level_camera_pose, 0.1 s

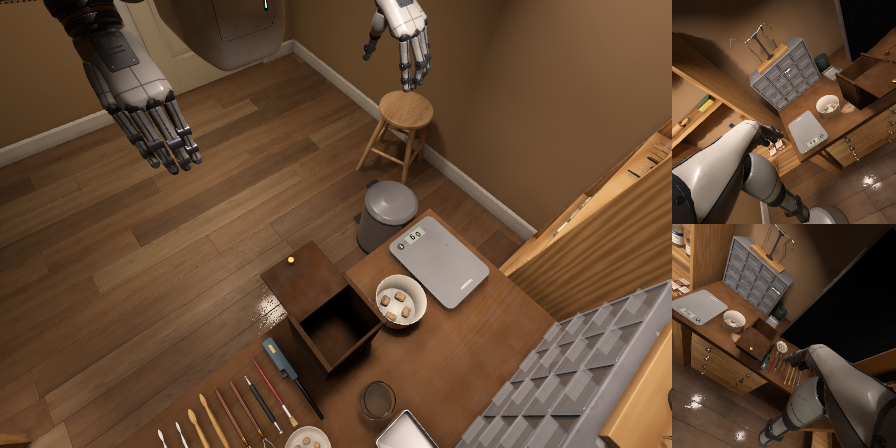R -220 341 353, 0 100 0, 64 0 -77, 96, tips 15 -12 123, 21 106 124, 4 106 125, -13 107 122, -28 104 102. L 120 364 574, 0 100 0, -64 0 77, 96, tips 15 12 123, 21 -106 124, 4 -106 125, -13 -107 122, -28 -104 102. Camera 755, 5 85 52, 100 -6 0
R445585338500600500564500423096t500500500i500500500m500500500r500500500l500500500 L530591393500600500436500577096t500500500i500500500m500500500r500500500l500500500

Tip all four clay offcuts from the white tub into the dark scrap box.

R445589338 L530595393
